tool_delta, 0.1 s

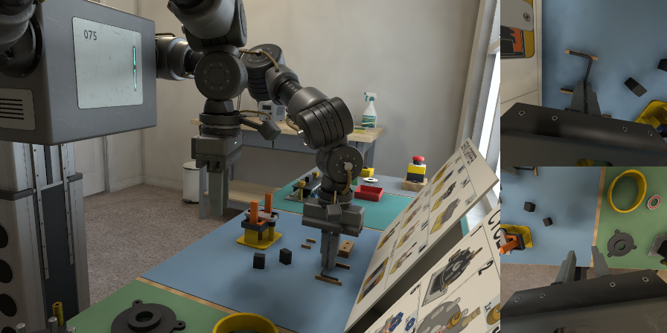R -44 201 577, 0 100 0, -19 0 -98, 30. L 172 346 669, 0 100 0, -89 0 46, 4. Base. Camera 361, 1 23 97, 100 -4 0

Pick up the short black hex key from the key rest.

R500500500500500500500 L499501482500500500497 B500500500
